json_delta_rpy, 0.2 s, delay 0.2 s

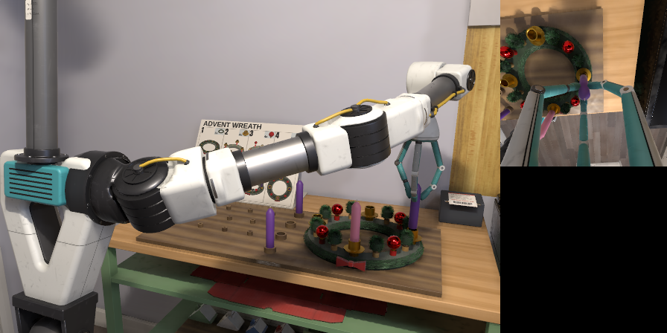R 589 -626 1016, 0 0 -100, -57 -82 0, 16, tips 0 -14 199, 13 8 199, -12 7 199. Base. Camera -540 -656 1371, 89 38 -25, 39 -92 -1

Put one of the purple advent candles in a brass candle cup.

{"arm": {"position": {"x": 0.4, "y": 0.0, "z": -4.5}, "grip": 0.01}}
